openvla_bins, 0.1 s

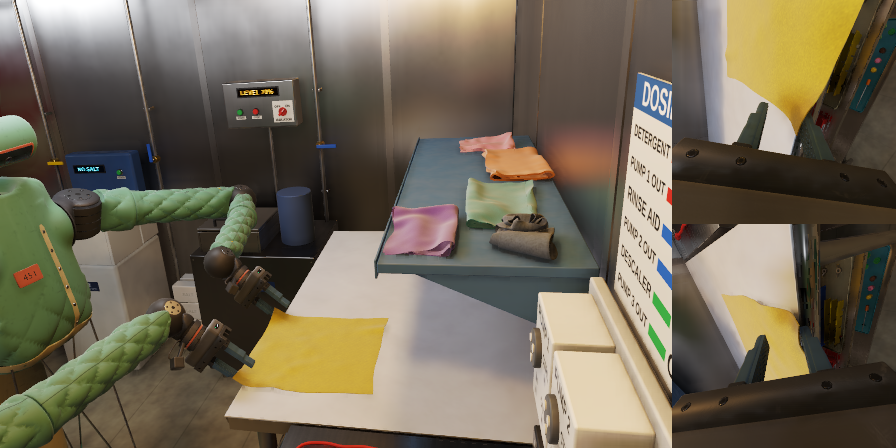R -210 329 1241, 81 58 13, -58 74 34, 40. L -151 231 1494, 80 60 -1, -53 72 45, 40. Base. Camera 1646, -8 -94 -34

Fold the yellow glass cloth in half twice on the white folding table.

127 128 128 128 128 128 76 127 128 127 127 128 128 76 128 128 128
